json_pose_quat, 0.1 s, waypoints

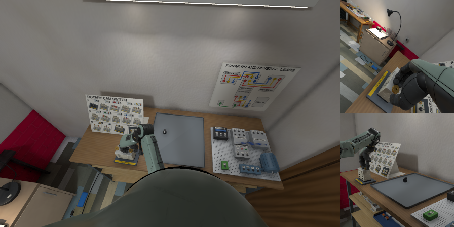R 400 332 111, 1 0 -100, -12 99 0, 30, tips 20 32 148, 30 81 150, 8 81 150, -13 49 80. Base. Camera 104 16 952, 60 13 -79, 21 -98 0
{"arm": {"position": [0.400, 0.332, 0.111], "rotation": [0.004, -0.058, 0.998, 0.001], "gripper": 0.030, "thumb": [0.020, 0.032, 0.148], "index": [0.030, 0.081, 0.150], "middle": [0.008, 0.081, 0.150], "ring": [-0.013, 0.049, 0.080]}, "base": [0.000, 0.000, 0.000]}

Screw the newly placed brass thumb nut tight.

{"arm": {"position": [0.400, 0.333, 0.112], "rotation": [-0.001, -0.099, 0.995, 0.000], "gripper": 0.029, "thumb": [0.019, 0.033, 0.148], "middle": [0.008, 0.081, 0.149]}, "base": [0.001, 0.000, 0.000]}
